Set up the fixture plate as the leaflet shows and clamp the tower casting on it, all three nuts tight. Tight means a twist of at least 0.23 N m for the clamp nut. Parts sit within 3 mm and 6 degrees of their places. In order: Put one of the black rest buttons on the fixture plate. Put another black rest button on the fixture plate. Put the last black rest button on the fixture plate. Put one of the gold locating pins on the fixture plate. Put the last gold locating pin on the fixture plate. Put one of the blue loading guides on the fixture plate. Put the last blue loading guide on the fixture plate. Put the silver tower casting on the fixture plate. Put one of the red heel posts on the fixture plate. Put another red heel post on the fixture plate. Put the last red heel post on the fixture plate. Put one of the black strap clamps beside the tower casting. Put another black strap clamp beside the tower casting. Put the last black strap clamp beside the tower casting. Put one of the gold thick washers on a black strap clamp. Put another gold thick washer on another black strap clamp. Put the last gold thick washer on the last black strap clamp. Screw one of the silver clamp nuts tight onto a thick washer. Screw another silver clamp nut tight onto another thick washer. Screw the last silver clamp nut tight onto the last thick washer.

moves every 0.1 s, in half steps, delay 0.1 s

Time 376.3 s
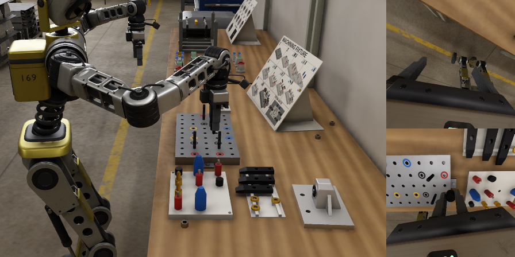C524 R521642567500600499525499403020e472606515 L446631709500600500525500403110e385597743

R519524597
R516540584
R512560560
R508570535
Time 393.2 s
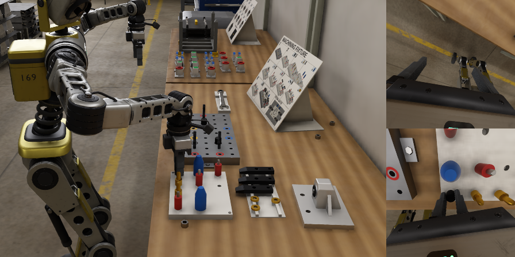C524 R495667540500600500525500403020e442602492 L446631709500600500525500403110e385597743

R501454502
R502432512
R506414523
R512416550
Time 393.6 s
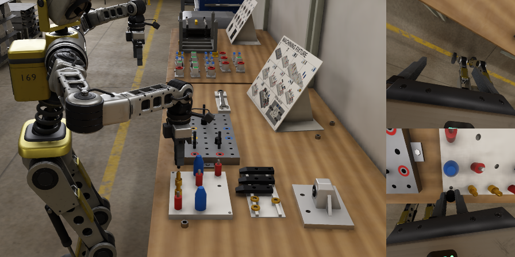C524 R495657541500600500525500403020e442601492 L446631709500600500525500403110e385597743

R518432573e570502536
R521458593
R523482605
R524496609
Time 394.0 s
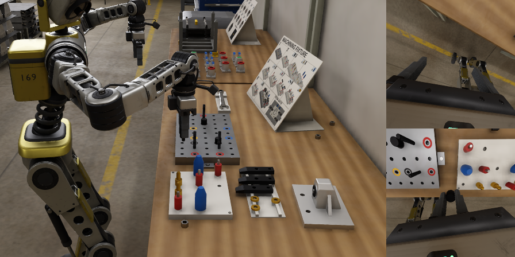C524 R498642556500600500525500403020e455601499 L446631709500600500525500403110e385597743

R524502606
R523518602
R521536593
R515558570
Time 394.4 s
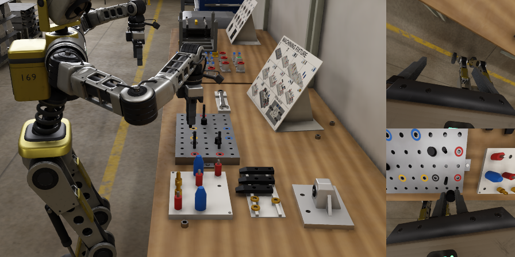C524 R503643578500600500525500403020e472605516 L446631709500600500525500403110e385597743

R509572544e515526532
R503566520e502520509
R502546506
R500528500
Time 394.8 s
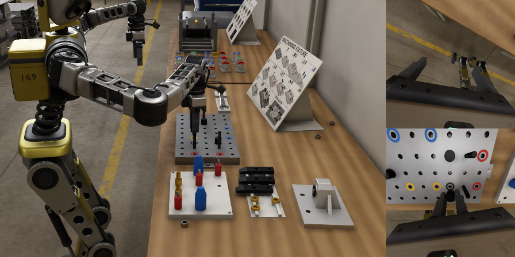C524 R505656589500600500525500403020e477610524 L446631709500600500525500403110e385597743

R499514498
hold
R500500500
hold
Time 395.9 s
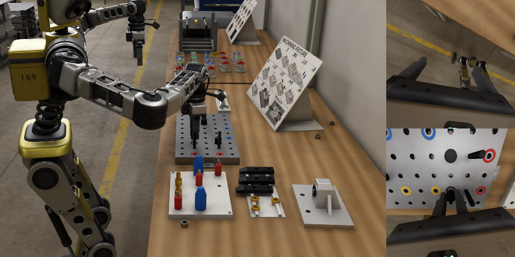C524 R506662590500600500525500403020e476612524 L446631709500600500525500403110e385597743

R500510500
R500512500
R500512500
R500512500
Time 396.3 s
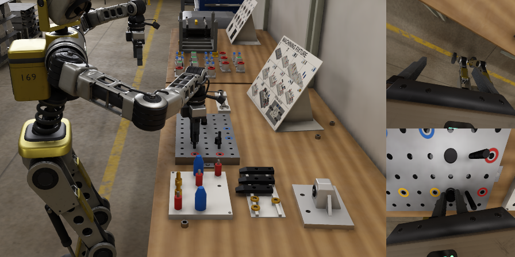C524 R506664590500600500525500403020e476613524 L446631709500600500525500403110e385597743

R500508500
R500504500
hold
hold
R500502500500500500514
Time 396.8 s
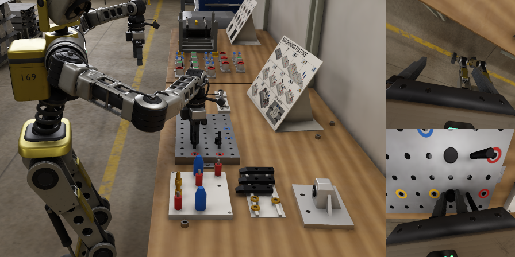C524 R506666590500600500525500403020e476614524 L445631709500600500525500403110e385597743

R500502500500500500509
hold
hold
hold
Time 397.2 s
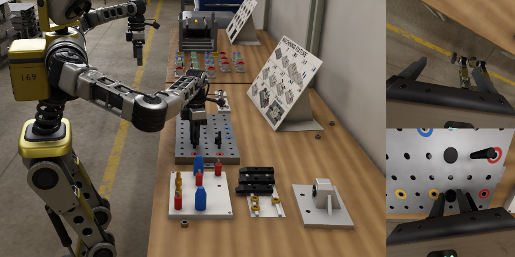C524 R506666590500600500525500403029e476614524 L446631709500600500525500403110e385597743

hold
R500484500
R500464500500500500504
R500436497
R501416494
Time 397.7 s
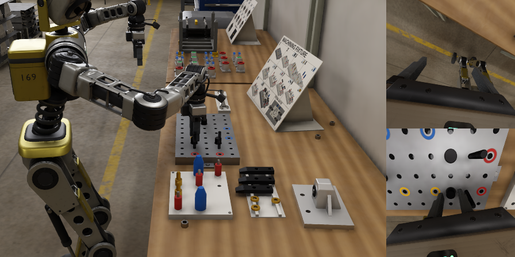C524 R506661589500600500525500403033e476613524 L446631709500600500525500403110e385597743

R499414486
R496428473
R494456451
R492484432
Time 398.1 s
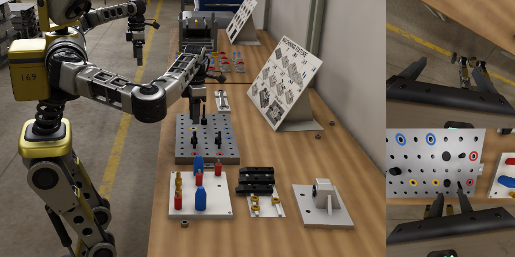C524 R505644585500600500525500403033e476606522 L446631709500600500525500403110e385597743

R487500413
R487502400
R486500396e431484430
R484500394e427478435
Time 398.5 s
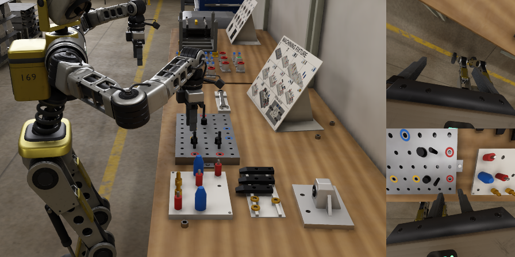C524 R503644566500600500525500403033e466604508 L446631709500600500525500403110e385597743

R484500394
R484500394
R487498395
R487500395
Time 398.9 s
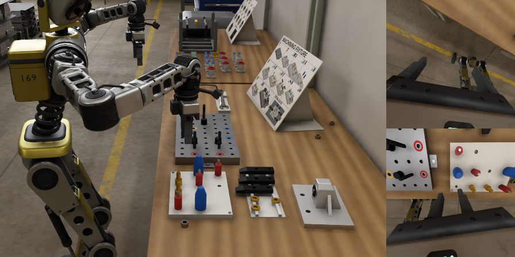C524 R499644543500600500525500403033e449601495 L446631709500600500525500403110e385597743

R484500394
R486500396
R487504408
R490512421
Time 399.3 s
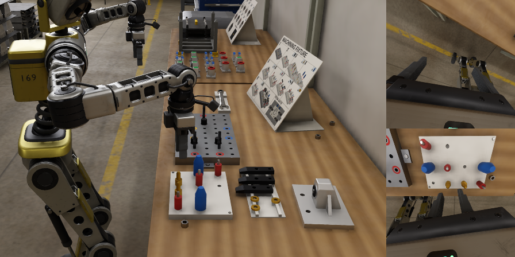C524 R496644521500600500525500403033e434597489 L445631709500600500525500403110e385597743

R494532448
R496548473
R498544491
R499532498
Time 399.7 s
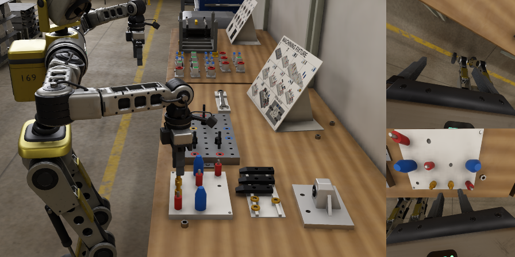C524 R495651511500600500525500403033e427595487 L446631709500600500525500403110e385597743

R500520500
R500512500
hold
hold
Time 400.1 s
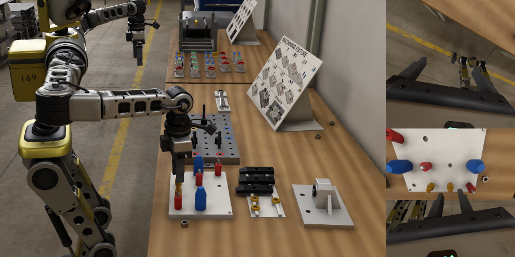C524 R495655511500600500525500403033e427595487 L446631709500600500525500403110e385597743

hold
R501514502
R501532502
R503550500
R500556500
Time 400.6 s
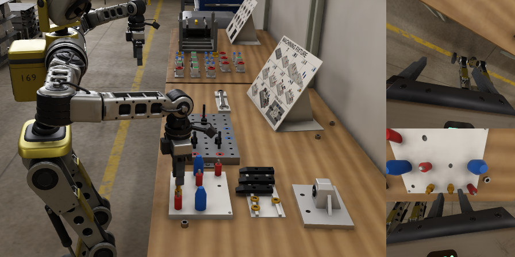C524 R495658511500600500525500403033e427595487 L446631709500600500525500403110e385597743

R500546500
R500528500
R500514500
hold
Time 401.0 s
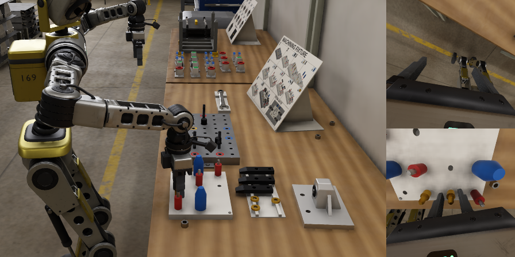C524 R495668511500600500525500403033e429596488 L446631709500600500525500403110e385597743

hold
R500498500500500500466
hold
hold
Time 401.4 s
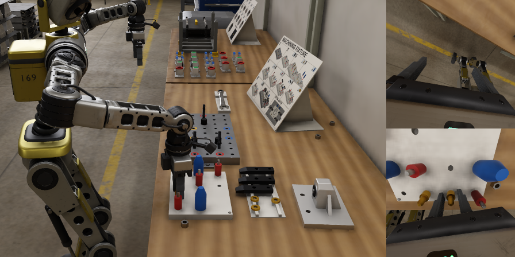C524 R495668511500600500525500403019e429596488 L446631709500600500525500403110e385597743

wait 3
R500490500
R500478500
R500466500
R501456502
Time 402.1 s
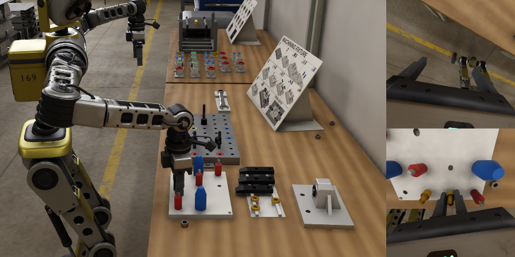C524 R495666511500600500525500403019e429596488 L446631709500600500525500403110e385597743

R500434510
R502414524
R503414549
R508430573
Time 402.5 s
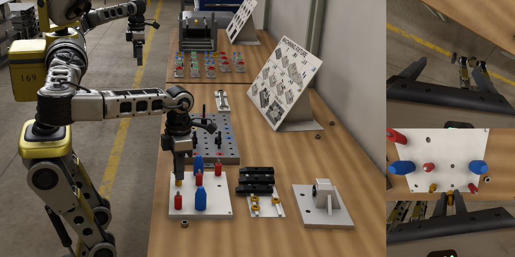C524 R495652514500600500525500403019e428595487 L446631709500600500525500403110e385597743

R510458592
R510482605
R509496611e574516528
R509500611e576514534
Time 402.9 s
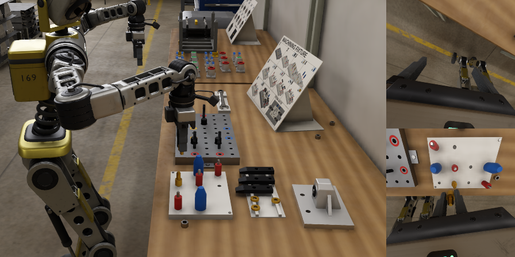C524 R497642532500600500525500403019e439599491 L446631709500600500525500403110e385597743

R509500611e577514541
R509500611e580516551
R509500611e580516561
R510500608e577512567
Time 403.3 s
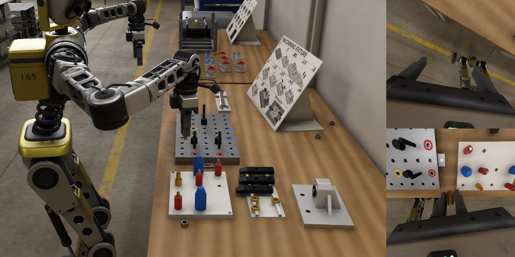C524 R499642556500600500525500403019e456602500 L446631709500600500525500403110e385596743

R511500609e572506570
R509498611e568506579
R509498611
R508500609
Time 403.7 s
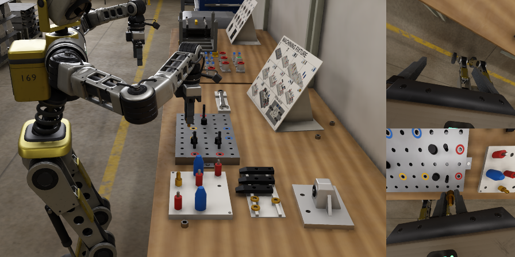C524 R501642580500600500525500403019e472604516 L446631709500600500525500403110e385597743

R509502611e548486592
R511504609e540482591
R509518603e531492590
R507536592
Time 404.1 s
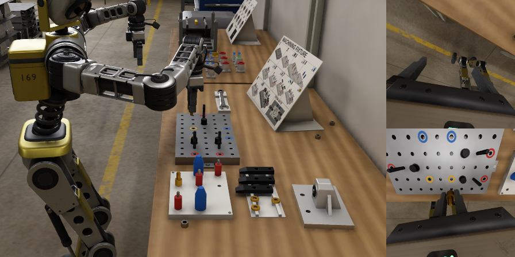C524 R503642603500600499525499403019e483602536 L446631709500600500525500403110e385597743

R505558567
R505572542
R502566519
R499546506
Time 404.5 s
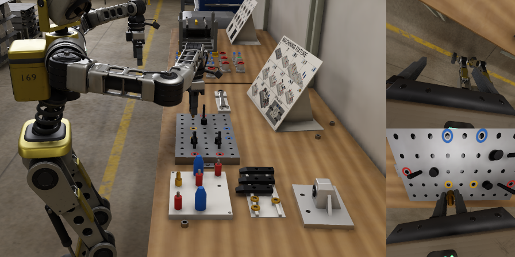C524 R504654619500600499525499403019e486606549 L446631709500600500525500403110e385597743

R500526500
R502512499
hold
R500502500
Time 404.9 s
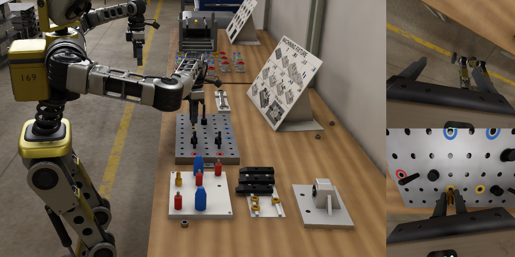C524 R505660619500600500525500403019e486610550 L446631709500600500525500403110e385597743

hold
hold
hold
R500504500
R500508500
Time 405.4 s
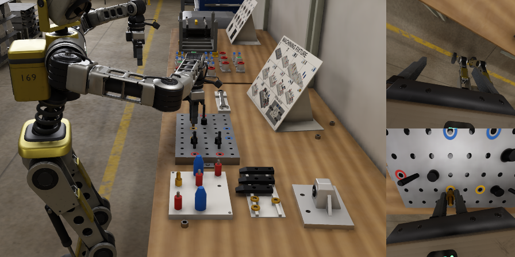C524 R505661619500600500525500403019e486610550 L446631709500600500525500403110e385597743

R500510500
R500510500
R500510500
R500510500
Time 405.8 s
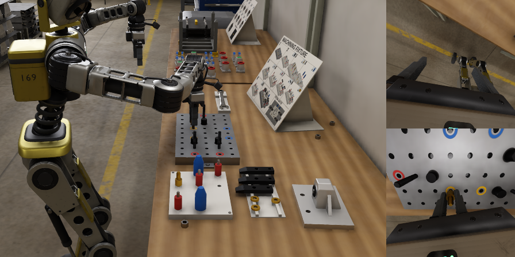C524 R505663619500600500525500403019e486611550 L446631709500600500525500403110e385597743

R500512500
R500512500
R500510500
R500508500
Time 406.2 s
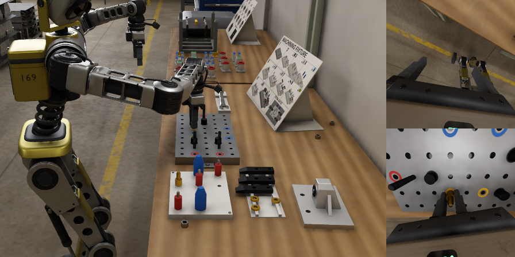C524 R505665619500600500525500403019e485612550 L446631709500600500525500403110e385597743

hold
hold
R500502500500500500514
R500502500500500500509
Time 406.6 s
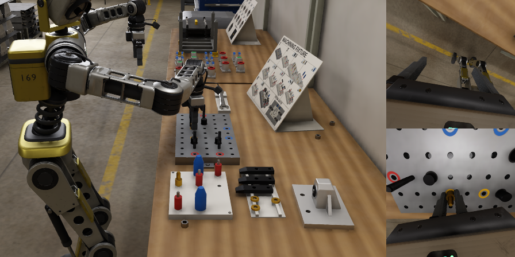C524 R505666619500600500525500403019e485613550 L446631709500600500525500403110e385597743

hold
hold
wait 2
R500484500
R500464500
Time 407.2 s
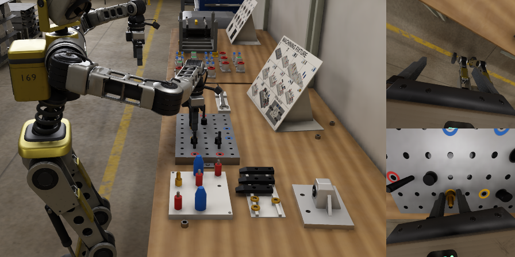C524 R504666619500600500525500403028e485613550 L446631709500600500525500403110e385597743

R499440498
R498424491e505460493
R496424467e500460472
R493438437e491470441
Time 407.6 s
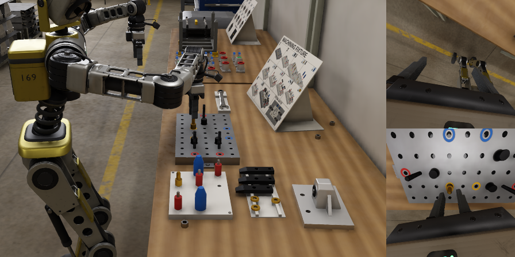C524 R504653618500600500525500403028e486607549 L446631709500600500525500403110e385597743

R491462412
R491482399500500500506
R489496394
R488500392
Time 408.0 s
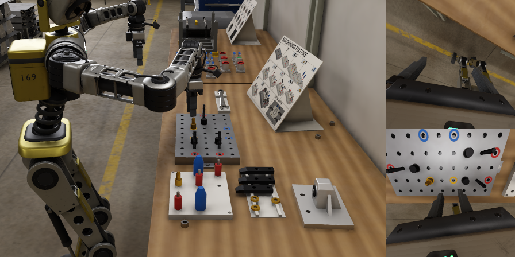C524 R502646599501600500525500403034e482603533 L446631709500600500525500403110e385597743

R489500394
R489500394
R489500394
R489500394
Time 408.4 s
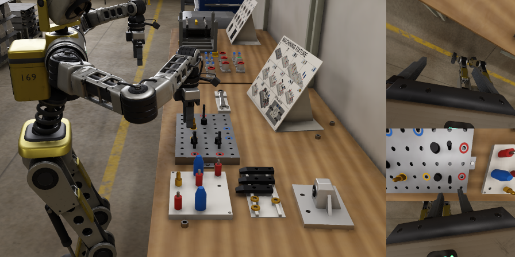C524 R500646576501600500525500403034e471603514 L446631709500600500525500403110e385597743

R489500394
R487500395
R487500395
R489500394
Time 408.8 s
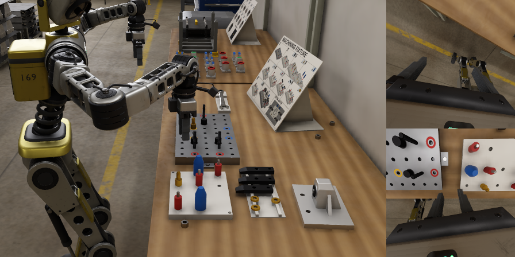C524 R497646553501600500525500403034e454601499 L446631709500600500525500403110e385597743

R490504395
R489510401
R492524419
R495534443
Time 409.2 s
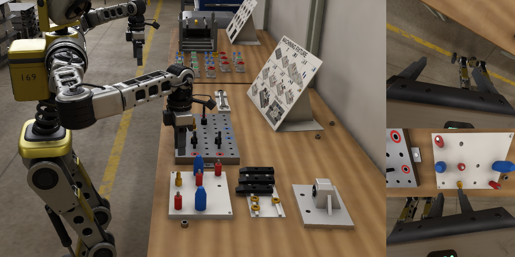C524 R495647531500600500525500403034e438598490 L446631709500600500525500403110e385597743

R497534471
R500528490
R499520498
R500512500
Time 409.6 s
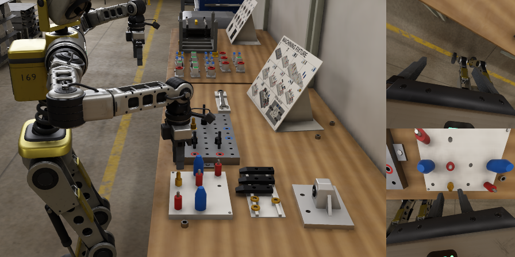C524 R495654526500600500525500403034e433597488 L446631709500600500525500403110e385597743

hold
hold
hold
R501516502
R501532502
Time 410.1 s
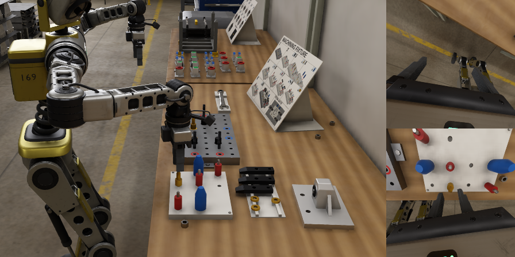C524 R495655526500600500525500403034e433597488 L446631709500600500525500403110e385597743

R502548499
R502556499
R500546500
R500530500
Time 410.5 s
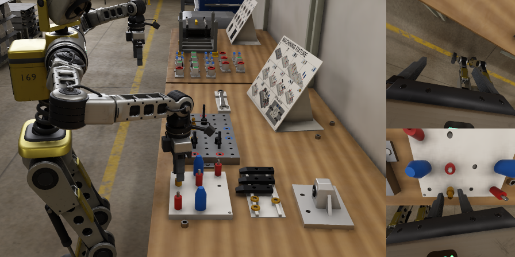C524 R495664526500600500525500403034e434598489 L446631709500600500525500403110e385597743

R500512500500500500500
R500504500
hold
R500500500500500500466
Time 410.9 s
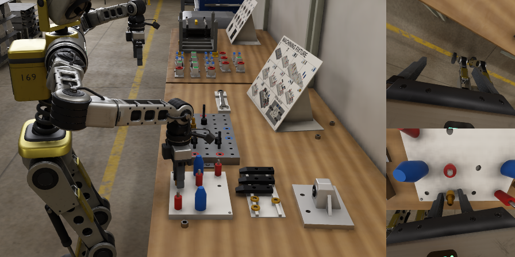C524 R495668526500600500525500403034e435598489 L446631709500600500525500403110e385597743

hold
hold
hold
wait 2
R500488500
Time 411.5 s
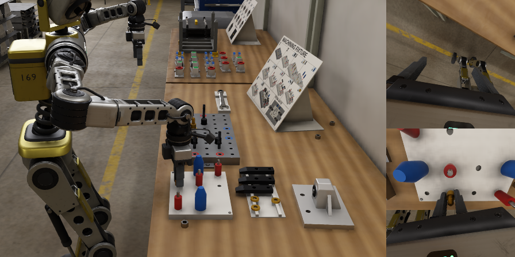C524 R495668526500600500525500403019e435598489 L446631709500600500525500403110e385597743

R500476500
R500466500
R500456503
R502432512
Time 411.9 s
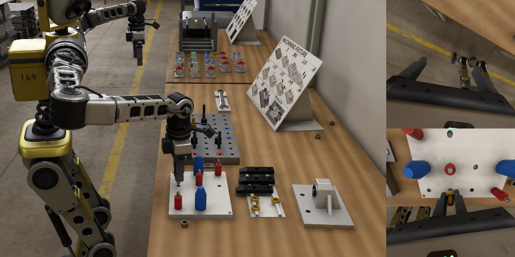C524 R495663526500600500525500403019e434598489 L446631709500600500525500403110e385597743

R504412525
R507414551
R510432577
R514460594e576508531 Le500502500
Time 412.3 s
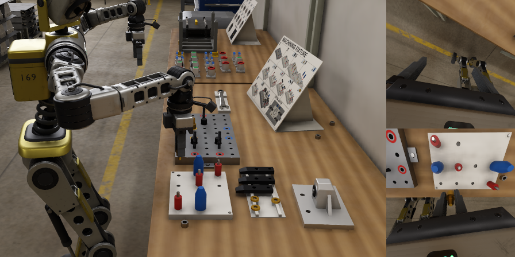C524 R496646534500600500525500403019e437598490 L445631709500600500525500403110e385597743

R516482606e584508540
R517496610e584508548 Le499496498
R515500611e585510558
R515500611
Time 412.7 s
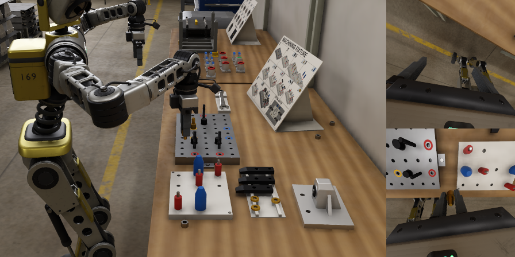C524 R499642556500600500525500403019e454600498 L446631709500600500525500403110e385597743

R515500611
R515500611
R515504608
R514518604
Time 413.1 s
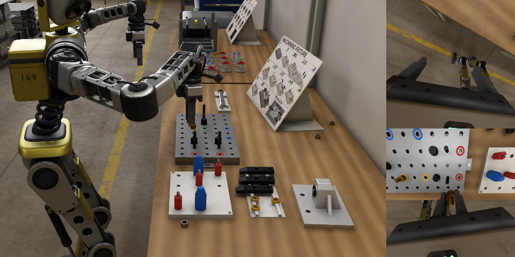C524 R502642580500600500525500403019e471602514 L446631709500600500525500403110e385597743

R514534594
R511558571e527520556
R508572545e512522531
R503566520e502526512
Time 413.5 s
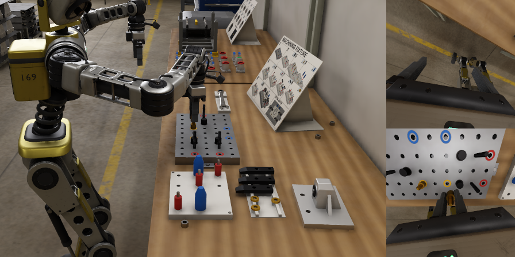C524 R505651598500600499525500403019e481605530 L446631709500600500525500403110e385597743

R499548506
R500526500
R500512497
hold
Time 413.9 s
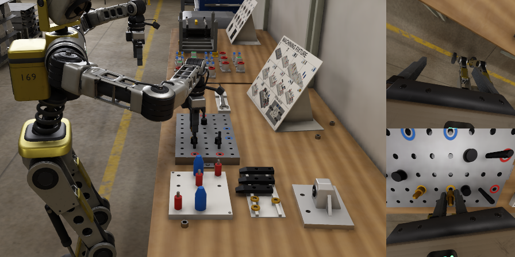C524 R505660600500600500525500403019e481610532 L446631709500600500525500403110e385597743

R500502500
hold
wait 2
R500504500
R500508500
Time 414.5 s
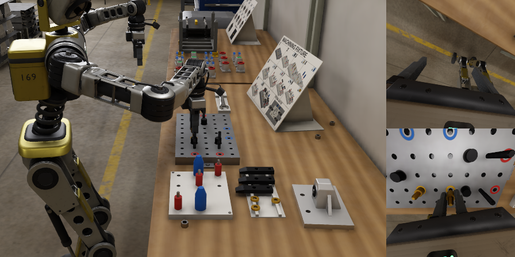C524 R505661599500600500525500403019e481610532 L446631709500600500525500403110e385597743

R500510503
R501510502
R500510500
R499510498
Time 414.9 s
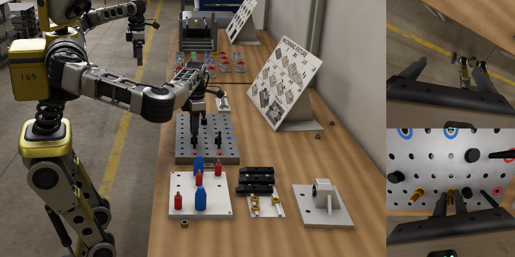C524 R505663600500600500525500403019e481611532 L446631709500600500525500403110e385597743

R500512500
R500514500
R500512500
R500508500
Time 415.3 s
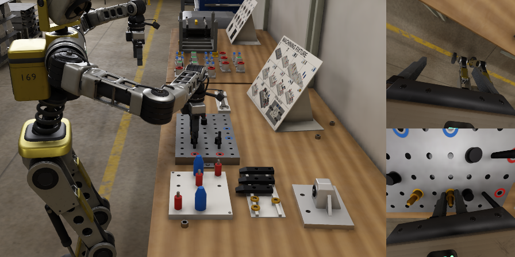C524 R505666600500600500525500403019e480612532 L446631709500600500525500403110e385597743

hold
hold
R500502500500500500515
R500502500500500500509
hold
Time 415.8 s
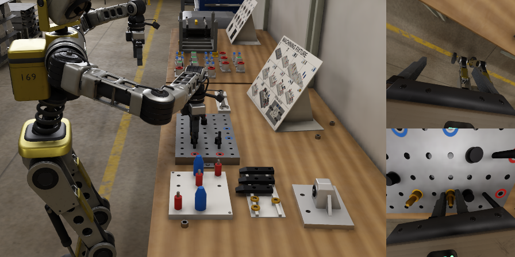C524 R505666600500600500525500403033e480612532 L446631709500600500525500403110e385597743

hold
hold
hold
R500484500
R500464500
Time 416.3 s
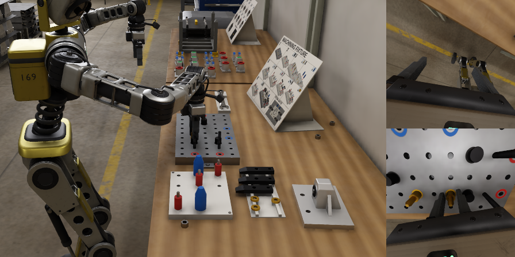C524 R505666600500600500525500403028e480612532 L446631709500600500525500403110e385597743

R500440500
R501422494
R501414473
R503420446500500500505
